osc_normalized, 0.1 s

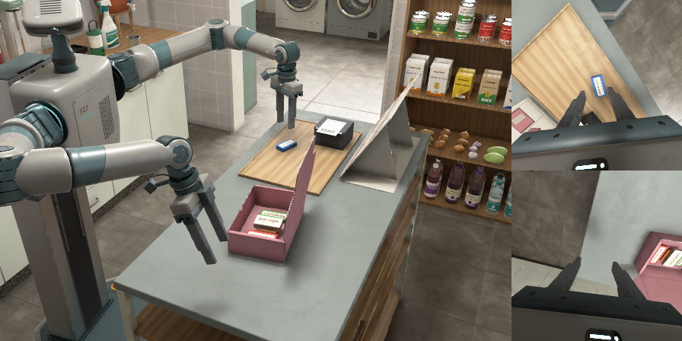R 629 -312 181, 35 0 -94, -2 100 0, 75. L 575 484 121, 0 -1 -100, -80 60 0, 54. Base. Camera 1034 -1204 992, -28 81 -52, 95 31 -1

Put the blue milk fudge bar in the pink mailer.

[0.000, 0.000, 0.000, 0.000, 0.000, 0.000, -0.17, 0.002, 0.003, -0.010, 0.000, 0.000, 0.000, 0.16, 0.000, 0.000, 0.000]
